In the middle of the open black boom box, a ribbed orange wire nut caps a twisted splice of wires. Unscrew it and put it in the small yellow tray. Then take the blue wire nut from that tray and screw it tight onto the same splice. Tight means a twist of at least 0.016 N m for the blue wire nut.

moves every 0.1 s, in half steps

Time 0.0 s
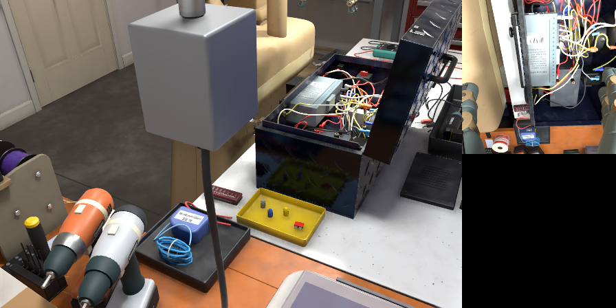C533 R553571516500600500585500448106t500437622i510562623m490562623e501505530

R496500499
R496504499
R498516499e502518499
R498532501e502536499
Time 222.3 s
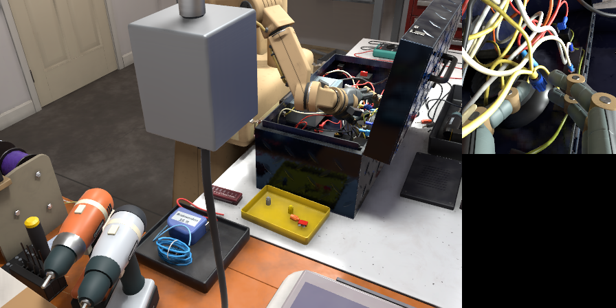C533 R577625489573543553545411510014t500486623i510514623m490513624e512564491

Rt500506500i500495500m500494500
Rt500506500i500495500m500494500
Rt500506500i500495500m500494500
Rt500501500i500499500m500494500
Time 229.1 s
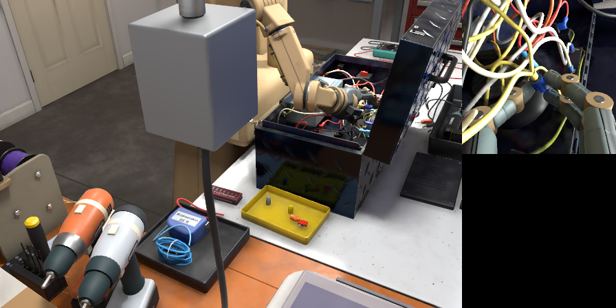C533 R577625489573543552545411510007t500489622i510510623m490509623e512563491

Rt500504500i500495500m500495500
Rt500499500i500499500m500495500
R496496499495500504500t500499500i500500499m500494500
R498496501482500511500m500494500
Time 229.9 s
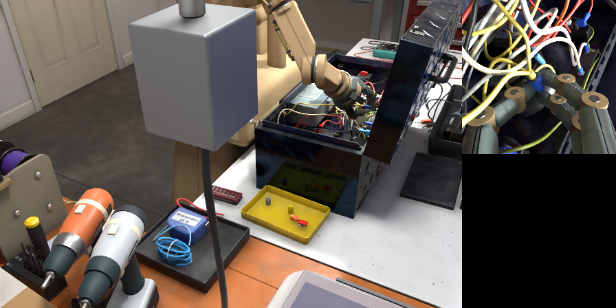C533 R577625489566564539558424529000t500490622i510508624m490501623e513552497

R499496502471500521500
R499496502471500521500t500504499m500499500
R499496502470500519500i500495498
R499496502470500519500
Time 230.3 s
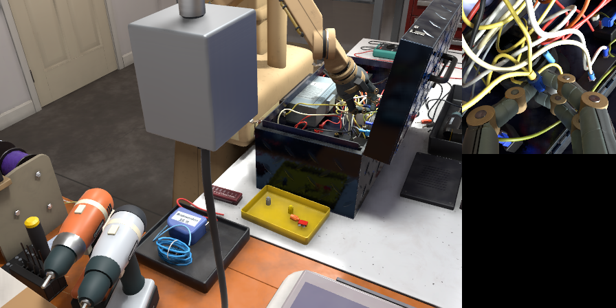C533 R577625490555581522568442544000t500491622i510508624m490501622e514545505

R499496502472502518500t500504498m500498499
R499496504472502518500
R499496504470500519500
R499498504471500521500
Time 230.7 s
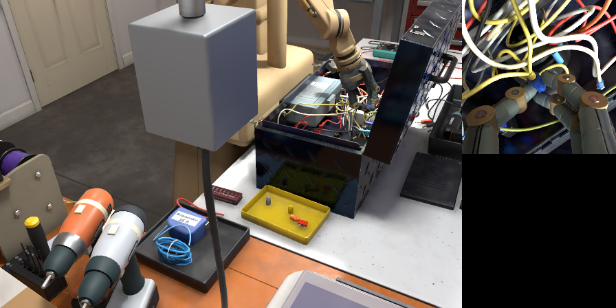C533 R577624490543590502575463555000t500491622i510508624m490501622e516541512

R499498502472502520500
R499498502472502518500
R499498502470502519500
R499498504470502519500
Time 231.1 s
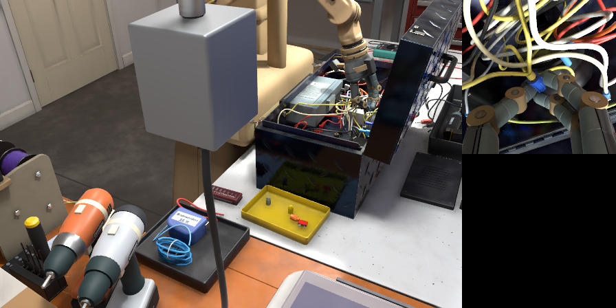C533 R577624490529594482579487560000t500491622i510508624m490500622e519541519

R499500502470502519500t500503499m500501500
R499500502470500519500
R500498500475500515500
Rm500499500
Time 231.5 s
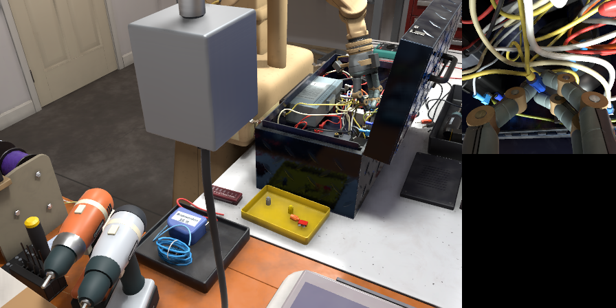C533 R577624491518591464580508560000t500491622i510508624m490501622e523543524

hold
hold
hold
hold
R496498499
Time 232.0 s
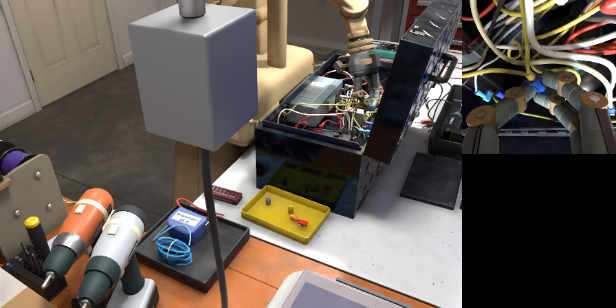C533 R577624490516591461580511559000t500491622i510508624m490500622e524544524

hold
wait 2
Rt500502499i500498499
Rt500501500i500499500
Rt500499500i500501500m500501500
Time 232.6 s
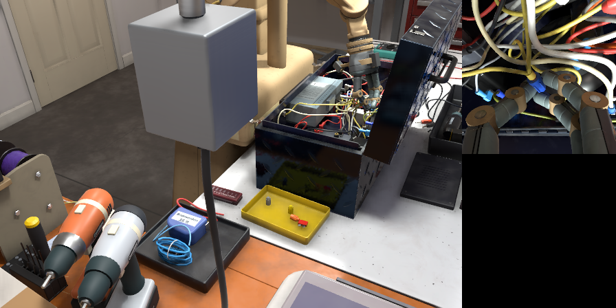C533 R577624490516591461580511559000t500491622i510509624m490500622e524543524

Rt500498500i500502500m500502500
Rt500497500i500502500m500503500
Rt500497500i500503500m500504500
Rt500493500i500507500m500513501
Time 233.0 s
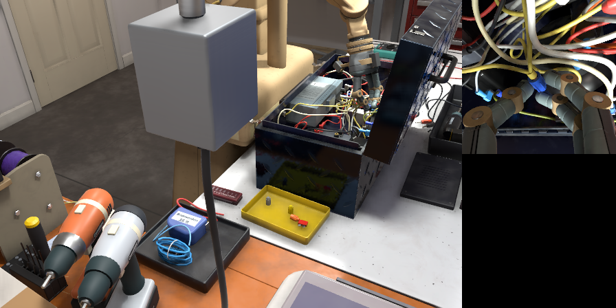C533 R577624490516591461580511559006t500487622i510511624m490503622e524543524

Rt500495500i500506499
Ri500504499m500511501
hold
hold
